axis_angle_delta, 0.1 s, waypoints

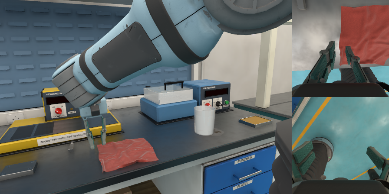R 520 -387 180, 0 0 -100, 0 -100 0, 120. L 311 614 68, 3 -2 -100, 68 -73 3, 26. Camera -171 233 339, 90 37 -21, 37 -93 -4

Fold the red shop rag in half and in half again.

right position: 0.0 0.0 -0.1
left position: -0.1 -0.1 0.1; rotation: 0.09 0.99 0.14 0.3
